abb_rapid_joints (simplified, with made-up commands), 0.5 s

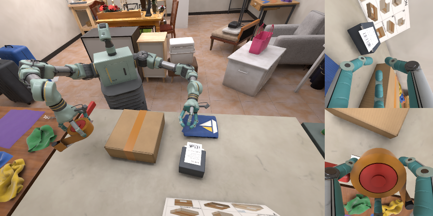R joints 131 32 -127 73 -83 101 -141, 566 -252 1006, 5 9 -99, 76 -65 -2, 100, tips 0 -59 147, 52 27 147, -51 26 146. L joints 69 54 -59 84 -91 37 -22, 709 277 933, 76 -57 -32, 36 -4 93, 32, tips 0 24 146, 21 -12 146, -21 -12 147. Torso joints 205. Base. Camera 1132 22 1561, -68 20 -71, 34 94 -7
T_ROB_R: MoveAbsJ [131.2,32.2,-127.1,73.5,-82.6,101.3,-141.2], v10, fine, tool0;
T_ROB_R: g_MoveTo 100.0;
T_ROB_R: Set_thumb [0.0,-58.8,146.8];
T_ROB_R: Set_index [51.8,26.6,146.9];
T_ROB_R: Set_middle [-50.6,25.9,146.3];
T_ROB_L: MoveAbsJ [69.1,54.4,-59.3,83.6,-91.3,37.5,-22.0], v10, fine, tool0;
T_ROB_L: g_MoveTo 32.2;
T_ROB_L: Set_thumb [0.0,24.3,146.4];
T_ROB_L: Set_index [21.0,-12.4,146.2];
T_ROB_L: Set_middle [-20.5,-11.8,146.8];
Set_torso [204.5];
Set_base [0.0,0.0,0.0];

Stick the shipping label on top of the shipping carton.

T_ROB_R: MoveAbsJ [126.9,33.5,-125.8,71.1,-90.1,105.7,-148.2], v100, fine, tool0;
T_ROB_R: g_MoveTo 84.9;
T_ROB_R: Set_thumb [0.0,-26.5,142.7];
T_ROB_R: Set_index [21.2,2.5,139.9];
T_ROB_R: Set_middle [-19.8,1.2,138.2];
T_ROB_L: MoveAbsJ [63.9,52.6,-56.0,79.2,-86.6,32.8,-36.9], v80, fine, tool0;
T_ROB_L: g_MoveTo 32.3;
T_ROB_L: Set_thumb [0.0,24.4,146.4];
T_ROB_L: Set_index [21.1,-12.5,146.1];
T_ROB_L: Set_middle [-20.3,-12.3,146.6];
Set_torso [205.5];
Set_base [0.0,-0.1,0.0];
